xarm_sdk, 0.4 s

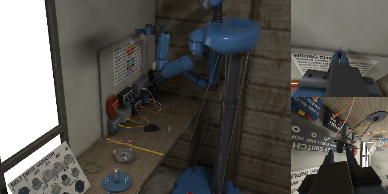R 497 -75 264, 55 62 -55, -82 52 -24, 40. L 576 83 703, 98 -9 -19, -9 -100 0, 11. Base. Camera -502 2209 1256, 39 -82 -41, -90 -43 1
right.set_servo_cartesian([497.2, -75.1, 263.9, -156.6, 53.0, -103.0])
right.set_gripper_position(359)
left.set_servo_cartesian([576.3, 83.1, 703.4, 178.7, -79.1, -4.0])
left.set_gripper_position(97)
base.move(0.0, 0.0, 0.0)

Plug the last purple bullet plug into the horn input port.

right.set_servo_cartesian([497.1, -69.5, 260.9, -173.7, 58.9, -121.7])
left.set_servo_cartesian([572.2, 20.2, 704.6, 179.5, -76.7, -0.7])
left.set_gripper_position(0)
base.move(0.0, -0.1, 0.0)
